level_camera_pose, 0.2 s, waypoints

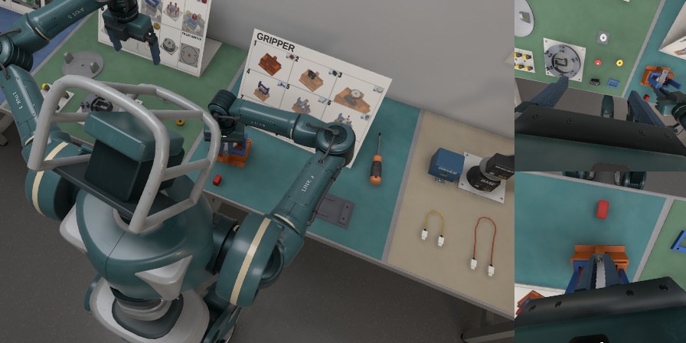R -53 971 611, 0 100 0, -100 0 3, 15. L -292 759 780, 0 100 -1, 92 0 -39, 110. Base. Camera 1040, 4 87 48, 100 -4 0
R487743403500600500400500503015 L427690445500600499592500461110 B500500500

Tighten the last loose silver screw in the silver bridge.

R487743403500600500412500453015
